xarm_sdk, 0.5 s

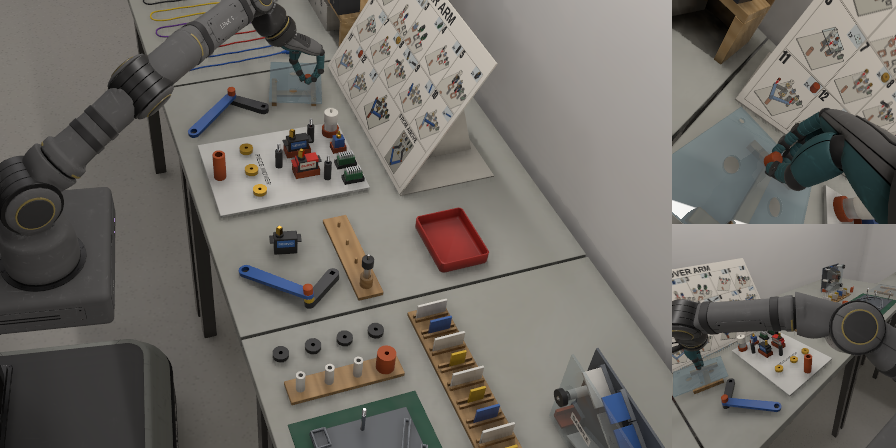R 582 346 38, 1 0 -100, 100 -9 1, 3, tips 14 31 104, 17 52 105, 4 41 105. Camera 353 -1159 1134, 14 69 -71, 99 -16 4
arm.set_servo_cartesian([582.0, 345.6, 37.5, 179.7, -0.2, 85.0])
arm.set_gripper_position(34)
arm.move_thumb(13.7, 30.5, 103.7)
arm.move_index(17.4, 51.8, 105.1)
arm.move_middle(4.1, 40.9, 105.3)

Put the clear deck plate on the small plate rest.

arm.set_servo_cartesian([581.8, 345.3, 27.4, 179.7, -0.1, 85.0])
arm.set_gripper_position(0)
arm.move_thumb(14.4, 48.1, 96.6)
arm.move_index(16.5, 37.7, 99.2)
arm.move_middle(4.2, 37.8, 103.8)
